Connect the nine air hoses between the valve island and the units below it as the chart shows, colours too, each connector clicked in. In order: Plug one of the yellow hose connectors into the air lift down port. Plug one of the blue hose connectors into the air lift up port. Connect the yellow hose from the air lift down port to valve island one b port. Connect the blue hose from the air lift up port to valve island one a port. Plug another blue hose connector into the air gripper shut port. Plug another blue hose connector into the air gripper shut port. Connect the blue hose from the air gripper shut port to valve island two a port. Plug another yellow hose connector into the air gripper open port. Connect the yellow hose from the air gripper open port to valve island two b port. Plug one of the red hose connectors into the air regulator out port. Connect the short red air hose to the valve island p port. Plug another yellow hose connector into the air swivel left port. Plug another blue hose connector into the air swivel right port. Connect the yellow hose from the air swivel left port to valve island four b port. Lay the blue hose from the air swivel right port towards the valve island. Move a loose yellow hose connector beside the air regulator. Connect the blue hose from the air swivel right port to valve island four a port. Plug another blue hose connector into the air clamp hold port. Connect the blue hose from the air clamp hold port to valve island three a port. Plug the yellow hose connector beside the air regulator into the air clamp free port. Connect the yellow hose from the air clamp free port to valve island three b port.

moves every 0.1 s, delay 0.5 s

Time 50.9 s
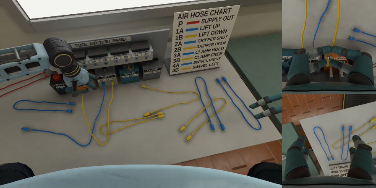C559 R612607296500600498400500499112t519434631i519566631m481566631r481434631e625561222 L440629329500600506402501479000t519512608i519499608m481488607r481508608e385555277 E500560

hold
hold
hold
hold
hold
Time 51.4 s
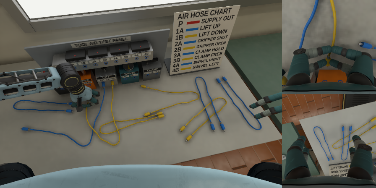C559 R612607296500600498400500499112t519434631i519566631m481566631r481434631e625561222 L437652324501600500402501480000t519512608i519499608m481488607r481508608e387563278 E500560

Lt500492495i500510490m500511492r500489491
Lt500499498i500498496m500503497r500498497
Lt500507501i500484501m500494501r500509501
L499500500t500510502i500484501m500490502r500513502
Lt500511502i500480501m500489502r500514502
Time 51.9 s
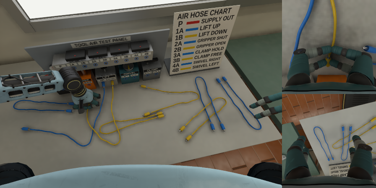C559 R612607296500600498400500499112t519434631i519566631m481566631r481434631e625561222 L437655324501600500402501480000t519512608i519499608m481488607r481508608e387564279 E500560

Lt500506501i500488501m500493502
Lt500502500i500494500r500504500
hold
L500499499r500499500
L500497499
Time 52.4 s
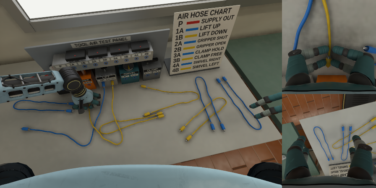C559 R612607296500600498400500499112t519434631i519566631m481566631r481434631e625561222 L437656324501600499402501480011t519517608i519489608m481484608r481514608e388564279 E500560

L499494499
L499490499
L499486499
L499483498
L499482498
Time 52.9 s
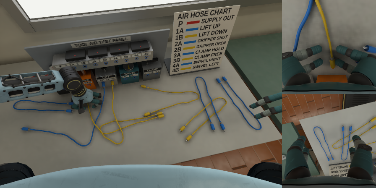C559 R612607296500600498400500499112t519434631i519566631m481566631r481434631e625561222 L437655324501600499402501480028t519523609i519478609m481478609r481523609e388564279 E500560

L499483499
L499487500
hold
hold
hold
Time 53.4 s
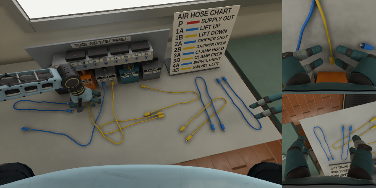C559 R612607296500600498400500499112t519434631i519566631m481566631r481434631e625561222 L436652324501600499402501480028t519522609i519478609m481478609r481522609e387563278 E500560

hold
L496510500500493500500t500495500i500505500m500505500r500495500
L493521502499488499500
L494527502499488499500t500495500i500505500m500505500r500495500
L496527502t500495500i500505500m500505500r500495500
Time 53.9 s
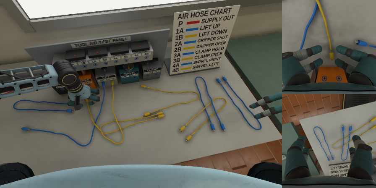C559 R612607296500600498400500499112t519434631i519566631m481566631r481434631e625561222 L436647324501600499402501480028t519522609i519478609m481478609r481522609e386561277 E500560

L498522500500496500500t500495500i500505500m500505500r500495500
L499517499t500495500i500505500m500505500r500495500
L500511498t500495500i500505500m500505500r500495500
L500509498t500495500i500505500m500500501r500501500
Lt500495500i500505500
Lt500496501i500504501m500499501r500501501
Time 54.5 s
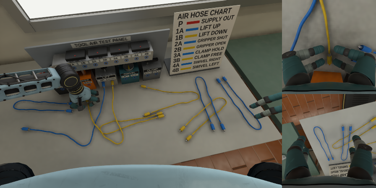C559 R612607296500600498400500499112t519434631i519566631m481566631r481434631e625561222 L435654325502600498405501470017t519517609i519483609m481483609r481517609e387564278 E500560

Lt500496501i500504501r500501501
L499507498t500501501i500499501
L499504498t500498498i500505497m500505498r500495498
L499500498t500494496i500510493m500511494r500489494e500497501
L498492498t500491493i500514489m500514490r500486490e498493500
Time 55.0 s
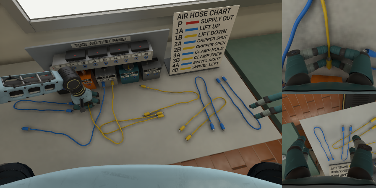C559 R612607297500600498400500499112t519434631i519566631m481566631r481434631e625561223 L435657326502600499405501468002t519509608i519491608m481487608r481514608e387565279 E500560

L498484499r500487491
L499474499r500487491
L500468499t500492494i500513490
L500469499
L499473500
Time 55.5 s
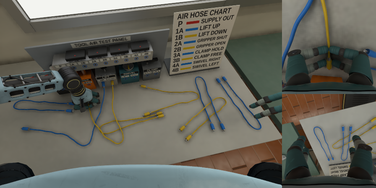C559 R612607296500600498400500499112t519434631i519566631m481566631r481434631e625561223 L435657325502600499405501468000t519507607i519492607m481488607r481513607e388565279 E500560

L499482500
hold
hold
hold
hold
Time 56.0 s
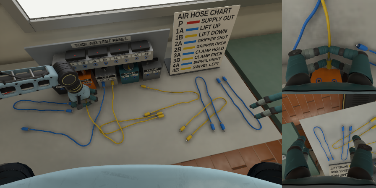C559 R612607296500600498400500499112t519434631i519566631m481566631r481434631e625561222 L435648325502600499405502468000t519507607i519493607m481489607r481512607e386561277 E500560

L504486501501501500500
L508472503502503501500
L515454506503505501500
L520443508504507501500
L521440507504507501500
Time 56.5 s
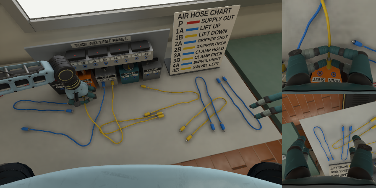C559 R612607296500600498400500499112t519434631i519566631m481566631r481434631e625561222 L435644325502600499405501468000t519507608i519493608m481489607r481512607e385560276 E500560

L519442506504507501500e504480508
L515453505503505501500
L511465506502504501500m500514491
L506480508
L502490510
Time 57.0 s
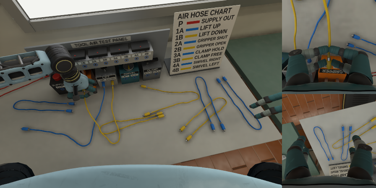C559 R612607296500600498400500499112t519434631i519566631m481566631r481434631e625561222 L439631327501600502404502473000t519507608i519493608m481489607r481512607e385557276 E500560

L499496509m500514490
L498498507
L498499505
hold
hold
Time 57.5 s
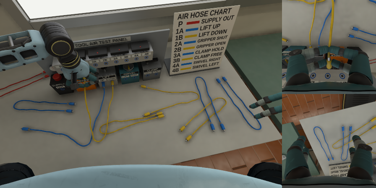C559 R612607296500600498400500499112t519434631i519566631m481566631r481434631e625561222 L444616330500600505402501479000t519507608i519493608m481489608r481512607e386551279 E500560

hold
hold
L500499503
L500499507
L499499510
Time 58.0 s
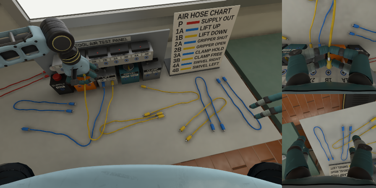C559 R612607296500600498400500499112t519434631i519566631m481566631r481434631e625561222 L444615333500600505402501479000t519507608i519493608m481489608r481512607e387551281 E500560

L498499511
L497499512
L497499512
L497499512
L497500512m500514489
L497501510
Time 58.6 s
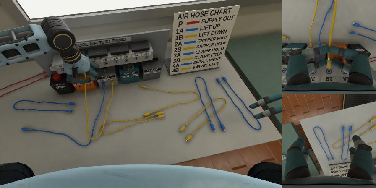C559 R612607296500600498400500499112t519434631i519566631m481566631r481434631e625561222 L444615335500600505402501479000t519507608i519493608m481489608r481512607e388551282 E500560

L497501509
L497500507
L498498504
L499498502
L499499499
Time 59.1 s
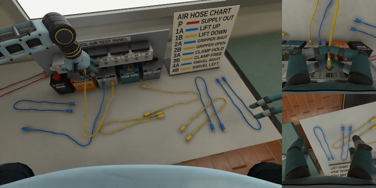C559 R612607296500600498400500499112t519434631i519566631m481566631r481434631e625561222 L443615339500600505402501480000t519507608i519493608m481489608r481512607e390551284 E500560

L500500497
L500500495r500486490
L500500495
hold
hold
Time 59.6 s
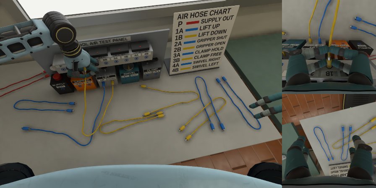C559 R612607297500600498400500499112t519434631i519566631m481566631r481434631e625561223 L443615341500600506402501479000t519507608i519493608m481489608r481512608e390551285 E500560

hold
L500498496r500487490
L500495496t500497496i500507493m500508493r500492493
L497487492500499500500t500507500i500495499m500498498r500501499
L493479487499496500500t500511501i500486501m500490501r500509501
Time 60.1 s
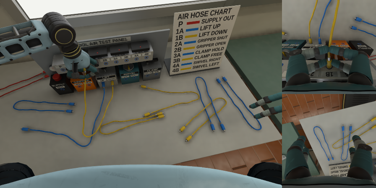C559 R612607296500600498400500499112t519434631i519566631m481566631r481434631e625561222 L443615339500600505402501479000t519507608i519493608m481489608r481512608e390551283 E500560

L481476477499489499500t500513502i500484502m500489501r500510502
L467480470499482499500t500511502r500509502
L452495463498474499500t500506501i500494501m500495501
L442509459498469499500
L438523457498467499500
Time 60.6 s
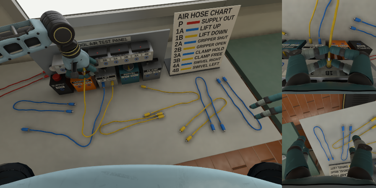C559 R612607296500600498400500499112t519434631i519566631m481566631r481434631e625561221 L443614338500600505402501479002t519510607i519492607m481488608r481512607e389551282 E500560

L438531457498466499500
L438536457498466499500
L439539458498467499500
L439540459498467500500
L439541460498467500500
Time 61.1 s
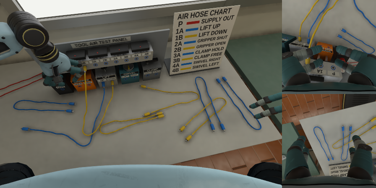C559 R612607296500600498400500499112t519434631i519566631m481566631r481434631e625561222 L429610327500600504412502453028t519522609i519478609m481478609r481522609e380550270 E500560

L437542460498466499500e499499453
Re500499500 L437542460499465499500e500500457
L440542462499466499500
L445539465500469499500
L457538472500475499500
